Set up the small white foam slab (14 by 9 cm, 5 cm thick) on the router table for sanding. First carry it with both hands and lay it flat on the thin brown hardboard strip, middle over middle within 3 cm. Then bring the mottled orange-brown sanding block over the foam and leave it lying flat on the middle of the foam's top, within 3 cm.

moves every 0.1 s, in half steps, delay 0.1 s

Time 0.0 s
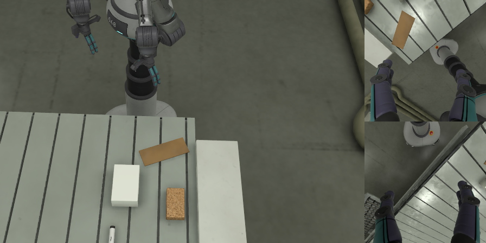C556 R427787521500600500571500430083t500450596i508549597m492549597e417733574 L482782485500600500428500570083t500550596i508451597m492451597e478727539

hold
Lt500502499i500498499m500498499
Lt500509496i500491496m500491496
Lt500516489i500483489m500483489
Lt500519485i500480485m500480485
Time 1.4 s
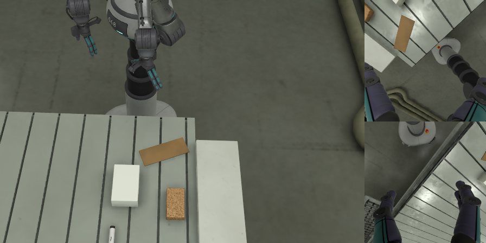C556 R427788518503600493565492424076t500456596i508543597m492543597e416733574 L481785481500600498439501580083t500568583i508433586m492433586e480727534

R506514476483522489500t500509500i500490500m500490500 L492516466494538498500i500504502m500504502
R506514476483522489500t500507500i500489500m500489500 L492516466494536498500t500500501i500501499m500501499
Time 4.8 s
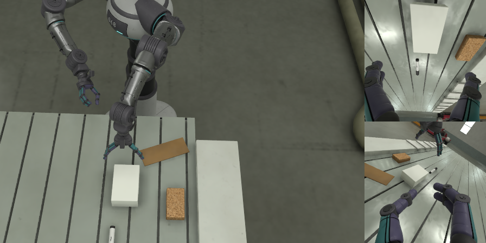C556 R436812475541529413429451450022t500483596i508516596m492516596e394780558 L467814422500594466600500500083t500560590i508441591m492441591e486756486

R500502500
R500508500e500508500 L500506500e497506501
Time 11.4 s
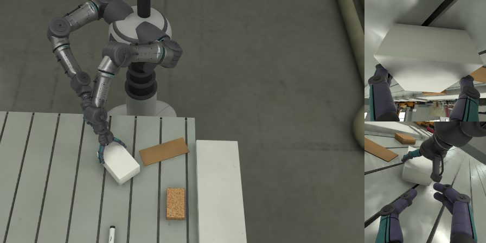C556 R436843475541529414429451450022t500483596i508516596m492516596e394811558 L454852447533586462576500565083t500553594i508449595m492453596e456786508

Lt500500501i500500501
L500500500500500500500t500499501i500502501m500500501
L500490500t500500499i500501500m500497501
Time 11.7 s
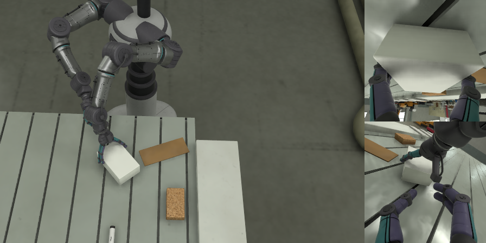C556 R436843475541529414429451450022t500483596i508516596m492516596e394811558 L454852447533586461576501565083t500556593i508445594m492451596e456786508

L500480500t500502498i500498498m500492497
L500470500t500502498m500495497
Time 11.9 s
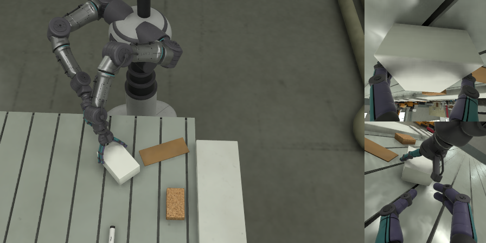C556 R436843475541529414429451450022t500483596i508516596m492516596e394811558 L454851447533586461576500565083t500555593i508446595m492448596e457785509

L500466500t500501500i500499499
L500476500t500499501
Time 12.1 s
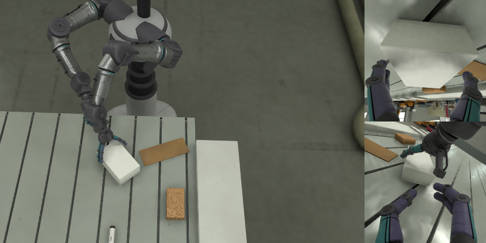C556 R436843475541529414429451450022t500483596i508516596m492516596e394811558 L454847447533586461576500565083t500557591i508444593m492446594e457783509

hold
hold
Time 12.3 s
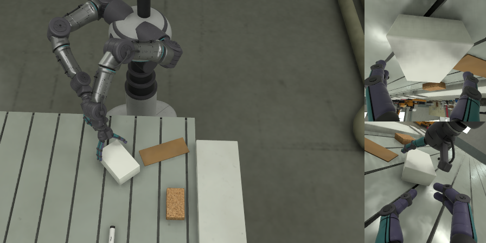C556 R436843475541529414429451450022t500483596i508516596m492516596e394811558 L454845447533586461576500565083t500557592i508444593m492445593e458782510

hold
R503504497 L509482493t500497502i500502501m500501501
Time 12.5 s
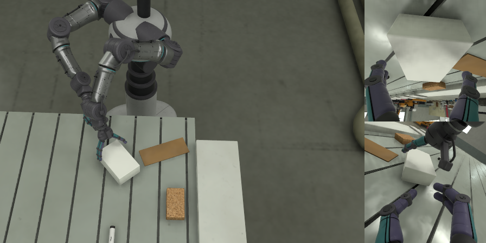C556 R436843475541529414429451450022t500483596i508516596m492516596e394811558 L454845447533586461576500565083t500556592i508445593m492445593e458782510

R507506494 L520468484501500503500t500494504i500506503m500505503
R510508491 L529470478505502515500t500491503i500509503m500508503
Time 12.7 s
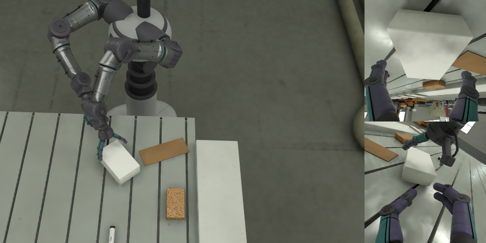C556 R436843475541529414429451450022t500483596i508516596m492516596e394811558 L455843446532586461576501565083t500555593i508445594m492445594e458782510

R511512489 L532482475508502527500t500489502i500511503m500511503
R514514488501500498500 L534490475509502534500t500489500i500510501m500511501
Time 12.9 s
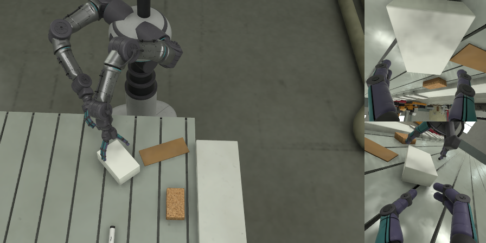C556 R437844473541529414429451450022t500483596i508516596m492516596e395812557 L458840444526589463576504565083t500549596i508451596m492450596e462779507

R514514487 L532494475509504536500t500494500i500510501m500510501
R515516485 L532496475509504536500t500495500i500510500m500510500
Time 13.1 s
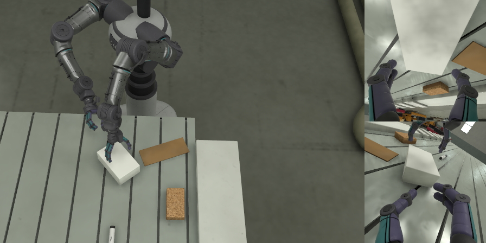C556 R439846472541529414428452450022t500483596i508516596m492516596e397814556 L461839441514593467576512564073t500542596i508458597m492458597e469775503

R515518485 L533496473511504535500t500494500i500511500m500511500
R517518485 L533498473511504535500t500494500i500511500m500511500
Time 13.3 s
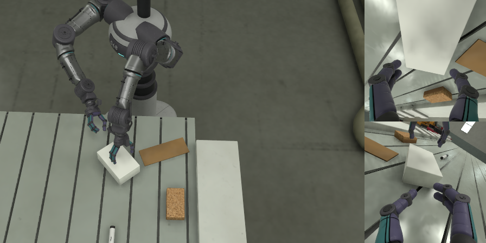C556 R440848470541529414428452450022t500483596i508516596m492516596e398816554 L464839438501595470575520564064t500539596i508464597m492464597e478773499

R517516485 L532502475511504535500t500494500i500511500m500511500
R515516485 L532504475513504536500t500494500i500505500m500505500
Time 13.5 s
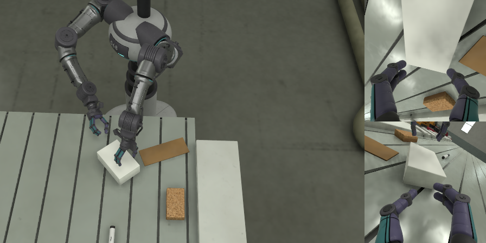C556 R443850468541529414428452450022t500483596i508516596m492516596e402819552 L468839434484596476572528564051t500535596i508472597m492472597e491775493

R514516487 L532508475514504534500t500493500i500505500m500505500
R514514488 L530514476514502534500t500492500
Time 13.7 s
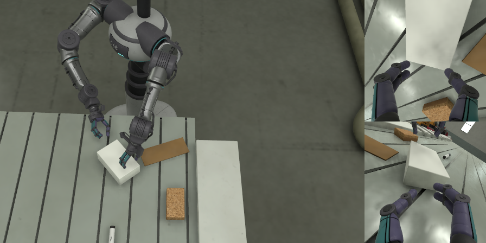C556 R444852467541529414428452450022t500483596i508516596m492516596e404821551 L472840432472594481569533564045t500531596i508475597m492474597e499778489

R511512489 L529520478514502534500t500501500
R510510491 L526526480514504534500t500494499i500508499m500509499
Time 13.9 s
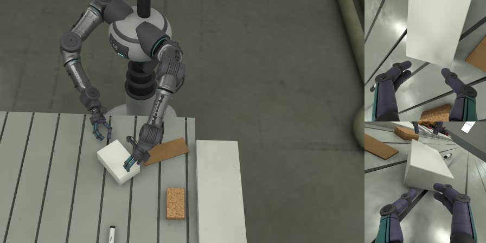C556 R445853465541529414428452450022t500483596i508516596m492516596e406823550 L474842429460591487565538566040t500528597i508477597m492476597e505784485

R508510490 L521532485512504533500t500498500i500501500m500501500
R508508492 L513540490511504526500t500496500i500499500
